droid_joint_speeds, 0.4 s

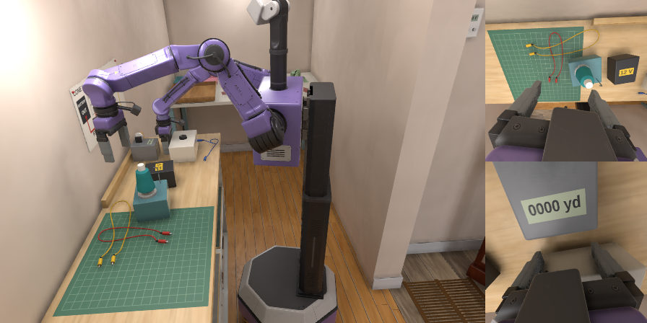R joints 122 -12 2 70 22 -60 10, 605 -146 51, 0 0 -100, 23 -97 0, 94. L joints 154 -4 -23 82 40 -90 3, 530 364 308, 0 0 -100, 0 -100 0, 94. Torso joints 757. Base. Camera -46 1185 770, 18 -85 -50, -98 -18 -5

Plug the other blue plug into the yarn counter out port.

[-0.01, 0.02, 0.02, -0.01, -0.02, -0.03, 0.03, 0.00, 0.00, 0.00, 0.00, 0.00, 0.00, 0.00, 0.00, 0.00, 0.000, 0.000, 0.000, 0.000]
